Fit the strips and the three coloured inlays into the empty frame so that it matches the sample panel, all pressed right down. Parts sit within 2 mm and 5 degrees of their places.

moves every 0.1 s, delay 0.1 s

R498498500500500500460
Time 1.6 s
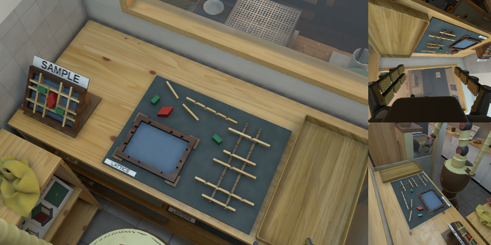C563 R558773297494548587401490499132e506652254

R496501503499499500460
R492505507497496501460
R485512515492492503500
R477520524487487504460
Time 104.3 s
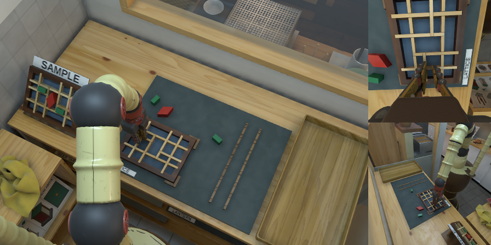C563 R448824402500600500454500411016e449666345

R500494499500500500533
R502485500500499500500
R509474506501495500500
R520470513501491500500
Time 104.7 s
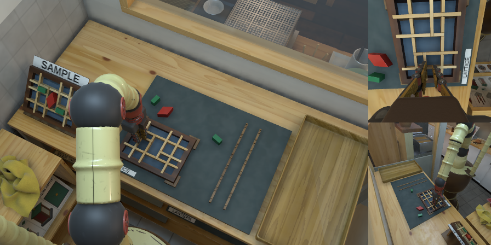C563 R449822402500600500455500411016e449665343

R534476523500486500500
R544487531499483500500
R546496533500482500500
R541501530500484500500
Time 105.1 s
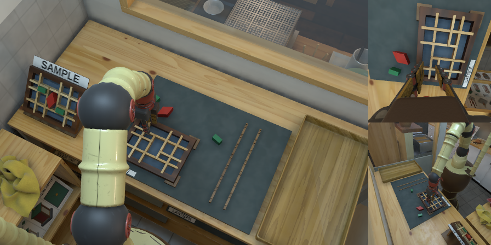C563 R459813410500600501469500405034e456663344

R532504522500488499500
R524506516501492499500
R514508508501495499500
R507508503
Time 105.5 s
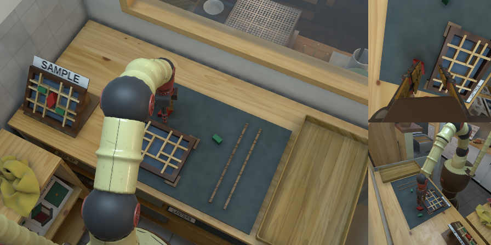C563 R475815423499600499490499400049e463670350

R501505500501499499500
R500501500
hold
hold
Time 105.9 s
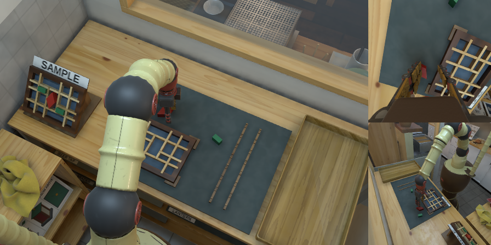C563 R477818425500600500493500400049e464672352

hold
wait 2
R496498505
R493498511
R490501517
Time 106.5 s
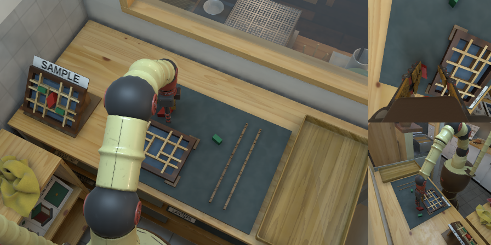C563 R476818426500600500493500400049e464673353

R490505518500501501500
R493508512
R497510504
R500509499
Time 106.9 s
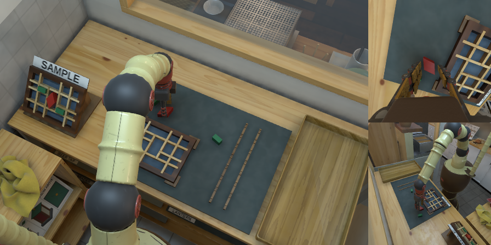C563 R472821433499600500492500400049e462677357

R500506498
R500502498
hold
hold
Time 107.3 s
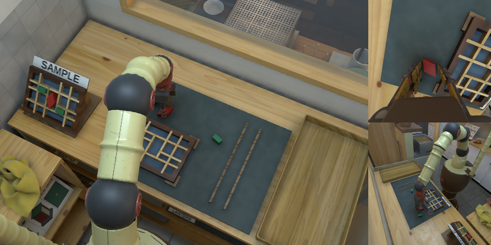C563 R472824432499600500492500400049e462680358

R501498499500500500460
R501498499500500500460
R500499499500500500460
hold
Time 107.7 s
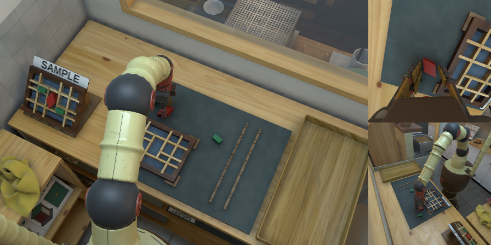C563 R472824433499600500492500400049e462680359

hold
R500498499501500500460
R500498499501500500462
hold
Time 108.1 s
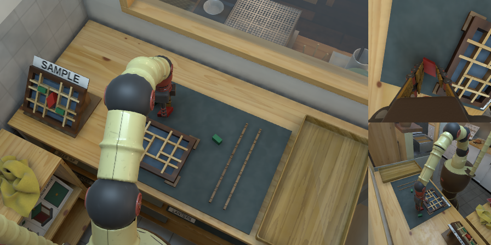C563 R472824433499600500492500400035e462680359

hold
hold
hold
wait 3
R501491498
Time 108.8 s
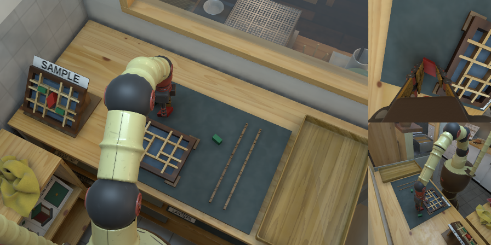C563 R472824433499600500492500400034e462680359

R500482497500499500500
R499471494500497500500
R497467487499494499500
R493472470499486498500
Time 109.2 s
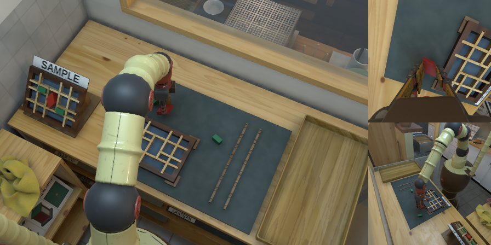C563 R472817431499600501495501400034e462675356

R488481453499478498500
R486491444499474498500
R487496445498473498500
R488502450498475498500
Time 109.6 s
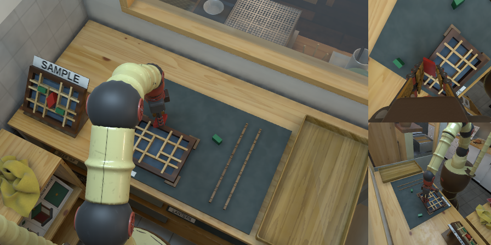C563 R468810412503600501526500404034e458663343

R489505457499480498500
R492509467499486498500
R494511477499490499500
R497512488499494500500
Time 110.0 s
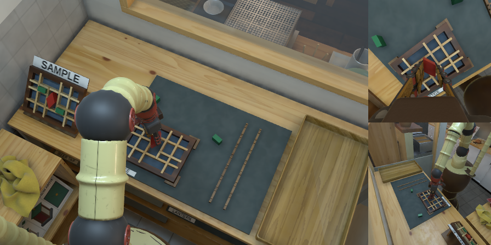C563 R464813396506600501551498414034e455658335

R499509496
R500505498
R500501498
hold
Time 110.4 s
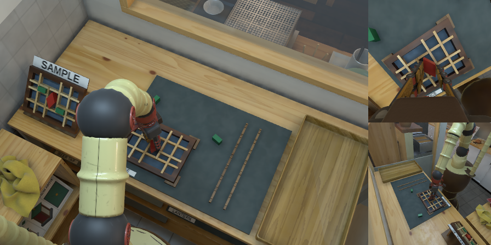C563 R463817394505600500554497416034e455660336

hold
hold
hold
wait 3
R500500499
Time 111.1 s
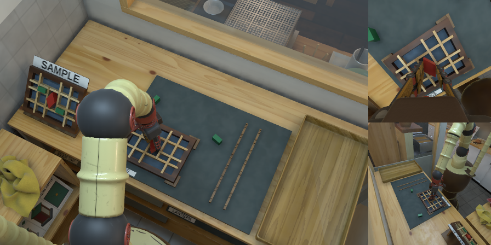C563 R463817394505600501554498416034e455660336

R500502500
R501503500
R501503500
R500502499
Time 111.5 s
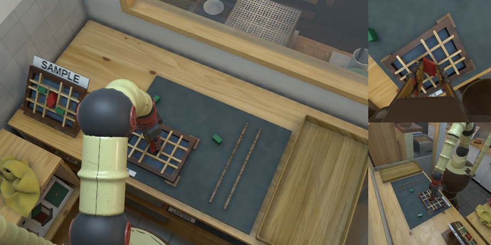C563 R464819395505600500554497416034e455661338

R498501498501500501500
R497500498501500502500
R500500498500500504500
R503500500500500504500
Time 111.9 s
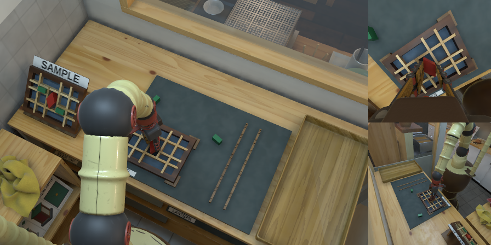C563 R463820394504600501554499416034e455661338

R503502500500500503500
R501504499500500502500
R500505498
R500504498
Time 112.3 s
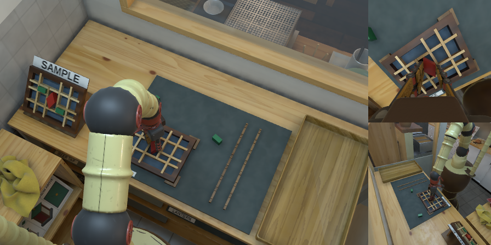C563 R464822395499600500554501416034e458662339

R500503498
R500502499
hold
hold
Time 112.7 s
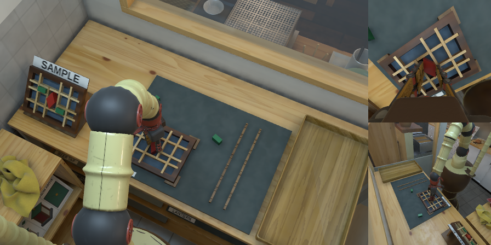C563 R464823395499600500554500416034e458664340

R500500499500500500514
R500499499500500500511
hold
hold
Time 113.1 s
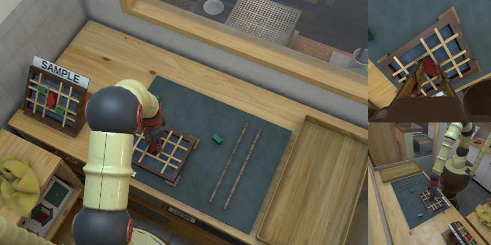C563 R464823395499600500554500416037e458664341

hold
hold
hold
hold
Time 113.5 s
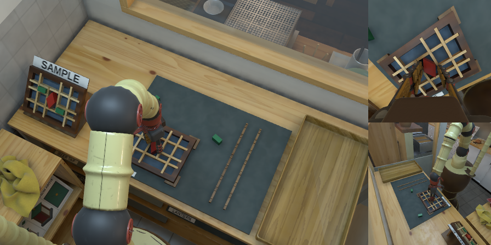C563 R464823395499600500554500416045e458664341

R500491499500500500487
R500483501500499500500
R500475515501497500500
R500474530500495500500
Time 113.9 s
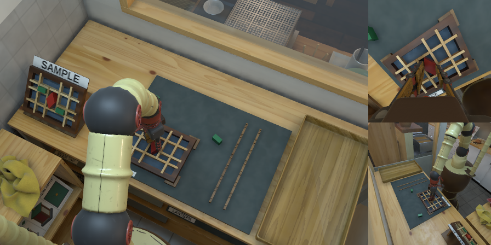C563 R464819396499600500555500416032e458662339

R500479546500494500500
R500488556500492500500
R500495560500491500500
R500498559500491500500
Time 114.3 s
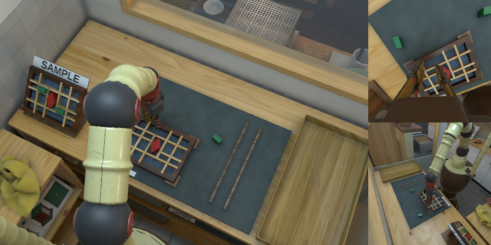C563 R463812416499600500563500423032e457664344

R500500554501492500500
R499502549502493500500
R499506538502495500500
R500509528501496500500
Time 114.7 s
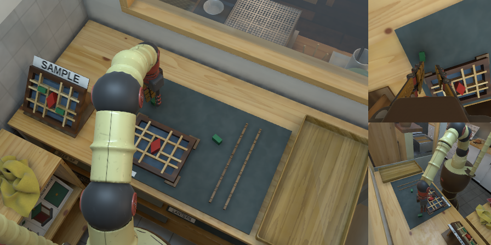C563 R462814439499600499572500430032e456675357

R501510515
R500507506
R500504500
R500501498
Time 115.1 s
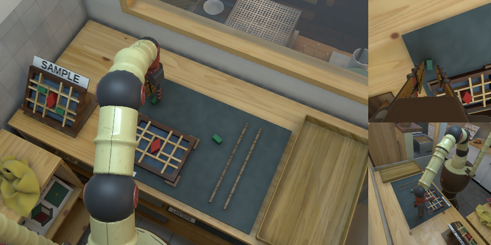C563 R462818446499600499573500432032e456683363

hold
hold
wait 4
R500503499501499500500
R500507499
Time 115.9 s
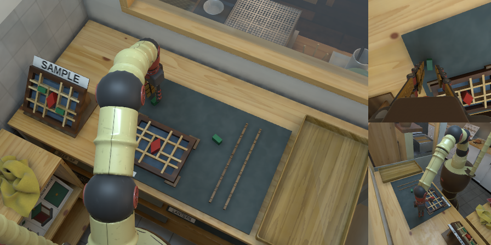C563 R462818446499600500573500432032e456683363

R500510498500499500500
R500509499
R500507499
R500504499
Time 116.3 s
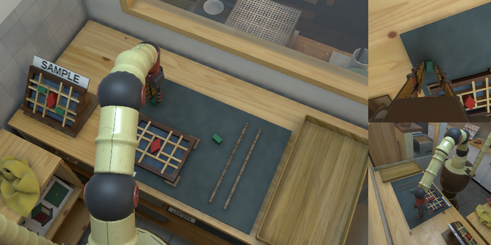C563 R462823446499600500574500433032e456686364

R500501498
hold
hold
R501498499500500500468
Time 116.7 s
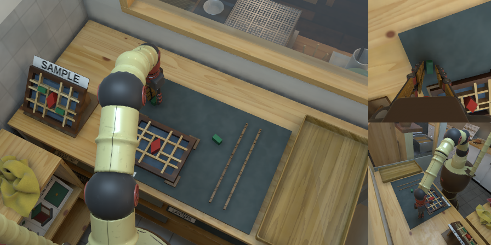C563 R462824446499600500574500433032e456686365

hold
R500499499
hold
hold
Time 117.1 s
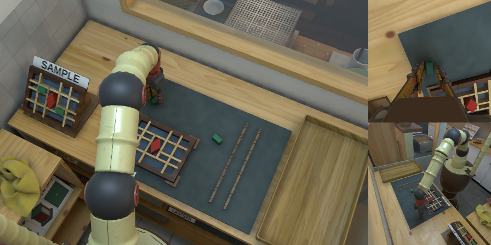C563 R462825446499600500574500433032e456687365

hold
hold
hold
hold
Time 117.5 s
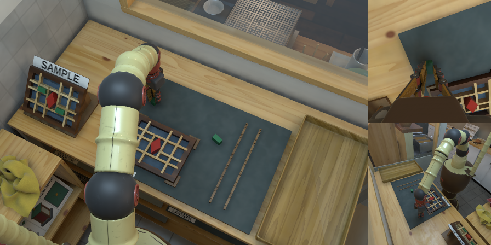C563 R462825446499600500574500433019e456687365

hold
hold
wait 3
R500490498
R500482498
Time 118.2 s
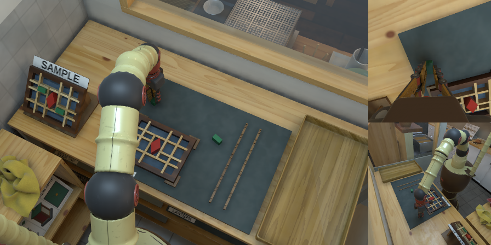C563 R462825446499600500574500433018e456687365

R500472495500505500500
R499469488499512500500
R497472476499523500500
R494481462498533501500
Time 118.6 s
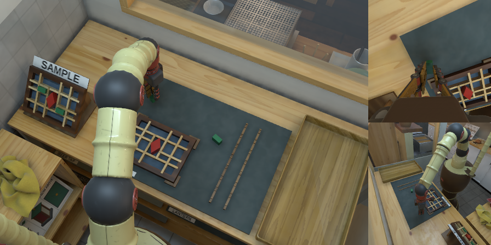C563 R461814443500600500566500425018e456680361

R493489455497539501500
R493494455496542501500
R493498457496542502500
R493501458497541503500
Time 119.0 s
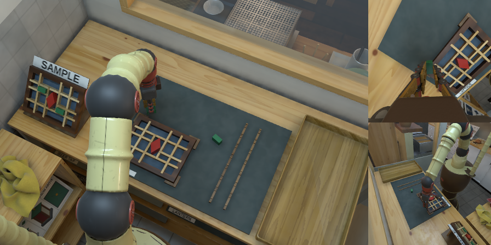C563 R459810425498600497514498401018e455669351

R494503461498536502500
R495505464498530502500
R496508472498522502500
R497511481499515501500
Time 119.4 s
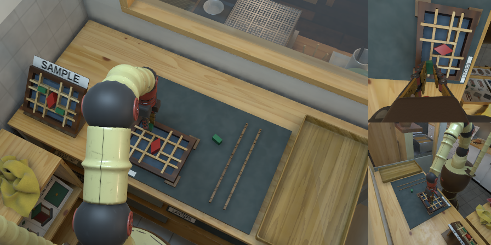C563 R457812409493600497465494407018e456663343

R498511491499508500500
R499509496500504500500
R500504499
R500501498
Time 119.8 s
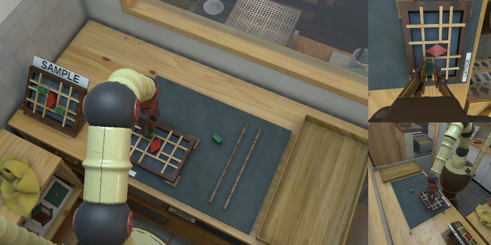C563 R456817406492600497455494411018e456664344

hold
hold
hold
hold
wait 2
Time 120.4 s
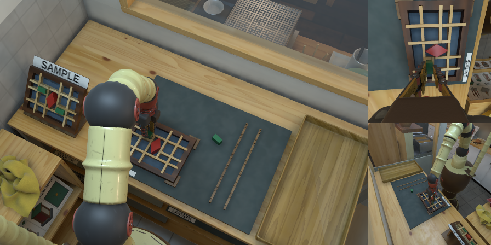C563 R456818406492600497455494411018e456665344

R500499499
R500501500499501501500
R499503500
R500503500
R501502499500500499500
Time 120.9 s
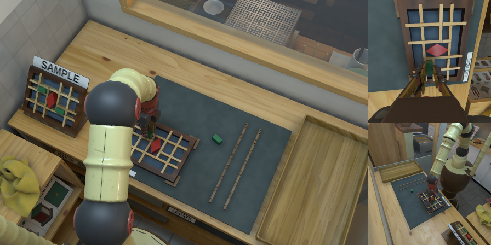C563 R456819406491600496454492412018e457666345

R502500499501500498500
R501499498502500496500
R499500498502500495500
R498501499502500495500
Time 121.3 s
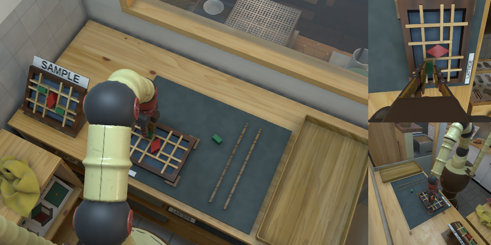C563 R456820406495600498454495411018e456666345

R498503499502500496500
R499504499
R500504499
R500505499
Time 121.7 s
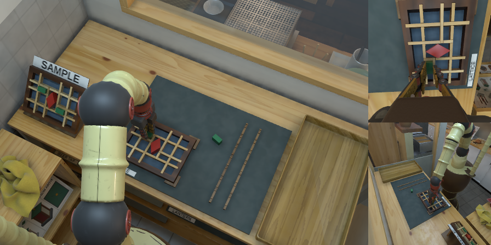C563 R456822406500600499454499411018e453666345

R500504499501500500500
R500502499
hold
hold
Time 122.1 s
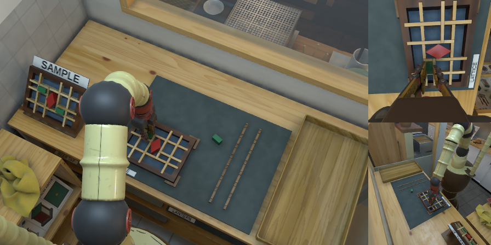C563 R456823406499600500454500411018e453667346

R501499499500500500514
R501499499500500500510
hold
hold
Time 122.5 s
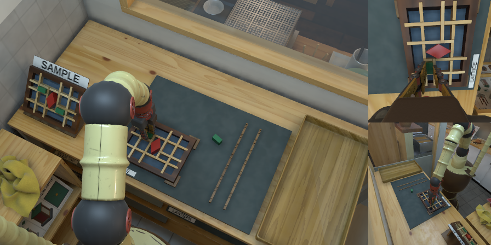C563 R456823406499600499454499411019e453668346

hold
hold
hold
hold
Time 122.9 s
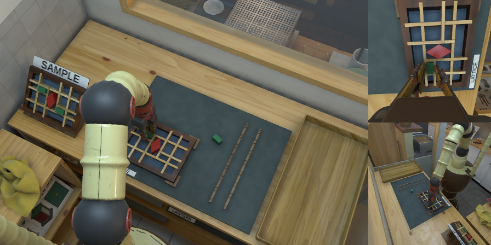C563 R456824406499600500454499411028e453668346

hold
R500490499500500500504
R503482498
R516473497501502500500
R532471495500505500500
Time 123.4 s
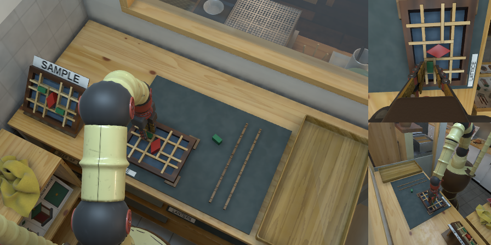C563 R456820406500600500454500411028e454665344

R548475494500507500500
R558485494500507500500
R563493493500508500500
R564497493500509500500
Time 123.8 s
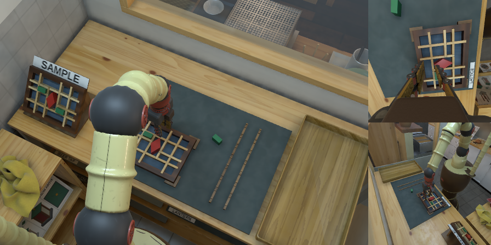C563 R475811405499600500446500416032e463660339

R563499492499509499500
R562500492499508499500
R560502493500508499500
R555506493500507499500
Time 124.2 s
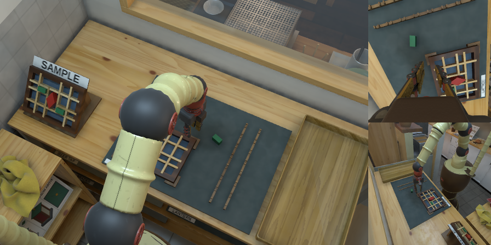C563 R501811403498600500436499423032e476662338

R543510494500505498500
R531512496500503498500
R517512497500502499500
R508510498
